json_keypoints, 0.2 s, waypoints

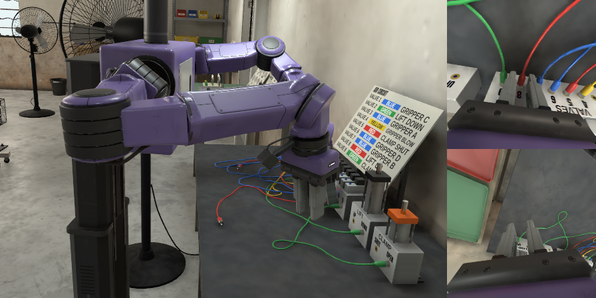R 426 -360 213, 14 14 -98, -70 72 0, 23. L 559 92 44, 28 5 -96, -16 99 0, 23. Base. Camera 305 -1079 541, -6 95 -30, 100 8 5
{"right": {"points": [409.7, -376.4, 330.8, 441.5, -375.2, 213.1, 411.4, -344.3, 213.2]}, "left": {"points": [525.9, 86.7, 159.5, 555.8, 113.6, 44.4, 562.7, 71.1, 44.3]}, "base": [0.0, 0.0, 0.000]}

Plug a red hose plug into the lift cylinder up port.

{"right": {"points": [409.9, -376.5, 330.7, 441.7, -375.3, 213.0, 411.7, -344.4, 213.1]}, "left": {"points": [518.4, 85.1, 176.8, 548.5, 111.4, 61.7, 555.0, 69.7, 61.6]}, "base": [0.1, 0.0, 0.000]}
